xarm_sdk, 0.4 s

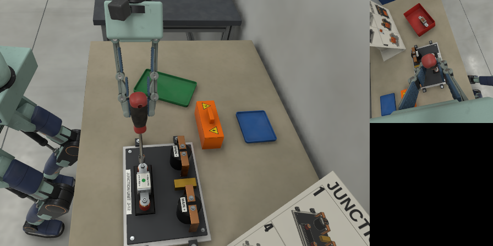R 503 -249 269, 7 -54 -84, -99 -14 0, 32. Camera 555 -620 674, 7 63 -77, 100 0 9
arm.set_servo_cartesian([502.8, -248.9, 269.3, -180.0, -32.7, -82.2])
arm.set_gripper_position(200)

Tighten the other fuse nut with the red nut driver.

arm.set_servo_cartesian([502.9, -252.9, 270.1, -180.0, -32.7, -78.7])
arm.set_gripper_position(3)
